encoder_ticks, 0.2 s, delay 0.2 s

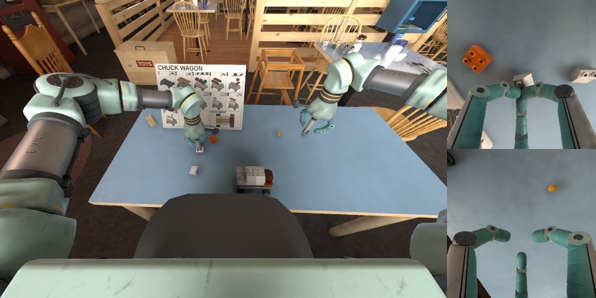R joints 102 51 -107 89 -113 98 -131, 535 -346 849, 0 0 -100, 73 -69 0, 40, tips 0 -28 133, 24 14 133, -25 14 133. L joints 94 23 -113 88 -109 81 -124, 537 116 753, 0 0 -100, -96 -28 0, 4, tips 0 10 132, 9 -5 132, -8 -5 132. Torso joints 254. Base. Head 0 52. Camera 102 -1 1282, 62 0 -79, 0 -100 0
3208,2629,826,3056,768,3166,559,40,0,-28,133,24,14,133,-25,14,133,3117,2310,762,3047,808,2972,639,4,0,10,132,9,-5,132,-8,-5,132,254,0,0,2048,2047,2635

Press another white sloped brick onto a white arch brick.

3208,2628,826,3055,768,3166,559,40,0,-28,133,24,14,133,-24,14,133,3119,2310,762,3045,811,2975,635,0,0,3,127,0,0,125,1,1,124,254,0,0,2048,2049,2635
